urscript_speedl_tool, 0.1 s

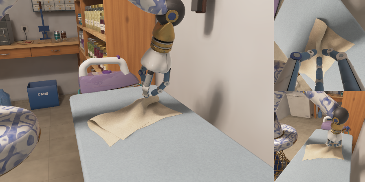R 31 242 688, -21 94 28, 57 35 -74, 16, tips 0 -16 146, 14 8 146, -14 8 146. Camera 1195, -1 33 94, 100 3 0

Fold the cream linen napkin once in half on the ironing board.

speedl(in_tool([0.102, -0.044, 0.021, -0.09, -0.05, -0.10]), a=5)
rq_move(225)
set_thumb([0.000, 0.000, 0.000])
set_index([0.000, 0.000, 0.000])
set_middle([0.000, 0.000, 0.000])
